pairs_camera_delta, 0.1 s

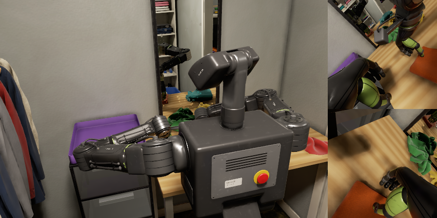R 157 214 1303, 16 97 18, -38 -10 92, 45, tips 15 18 124, 21 77 125, 4 78 125, -13 79 122, -28 81 109. L 19 176 1176, 7 85 52, -3 52 -85, 40, tips 15 -20 124, 21 -74 125, 4 -74 125, -13 -74 122, -28 -77 109. Base. Camera 1580, -6 -92 -40

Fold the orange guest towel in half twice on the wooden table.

R: position x=+0 y=+10 z=+5 rotation rx=-0.5 ry=+0.1 rz=-0.2 grip=+1 thumb thumb_x=+0 thumb_y=-1 thumb_z=+0 index index_x=+0 index_y=+0 index_z=+0 middle middle_x=+0 middle_y=-1 middle_z=+0 ring ring_x=+0 ring_y=+1 ring_z=+0 little little_x=+0 little_y=-1 little_z=+0 | L: position x=+0 y=+0 z=+0 thumb thumb_x=+0 thumb_y=+0 thumb_z=+0 index index_x=+0 index_y=+0 index_z=+0 middle middle_x=+0 middle_y=+0 middle_z=+0 ring ring_x=+0 ring_y=+0 ring_z=+0 little little_x=+0 little_y=+0 little_z=+0 | base forward=+0 left=+0 turn_left=+0.0
